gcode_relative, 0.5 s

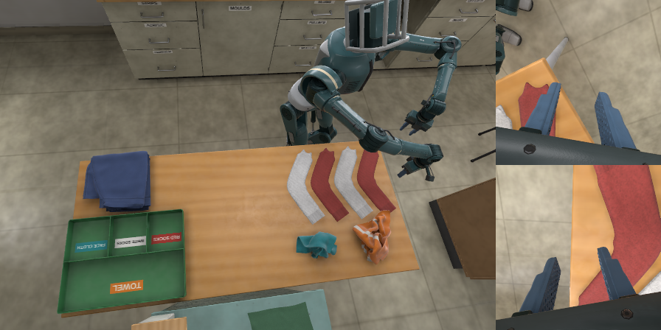R 586 -77 142, 6 -2 -100, -38 -93 0, 44. L 459 127 156, 0 0 -100, 97 24 0, 41. Base. Camera 319 -1024 1323, -22 32 -92, 70 71 8

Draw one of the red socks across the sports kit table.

T1 G91 G1 X47.4 Y-47.9 Z-25.5 A-2.5 B-5.8 C4.3 S24.4
T2 G91 G1 X-12.5 Y-44.3 Z-32.5 A0.1 B0.0 C18.1 S23.6
